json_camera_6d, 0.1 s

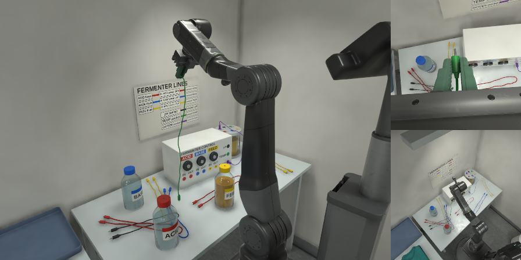R -67 -241 1028, -36 55 75, 81 -21 54, 12. Base. Camera 1537, -3 -94 -33
{"arm": {"position": [-0.067, -0.241, 1.028], "rotation": [-0.458, -0.809, 0.368, 0.812, -0.213, 0.543], "gripper": 0.012}, "base": [0.000, 0.000, 0.000]}

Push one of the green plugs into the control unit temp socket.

{"arm": {"position": [-0.067, -0.257, 1.025], "rotation": [-0.457, -0.813, 0.360, 0.812, -0.216, 0.542], "gripper": 0.000}, "base": [0.000, 0.000, 0.000]}
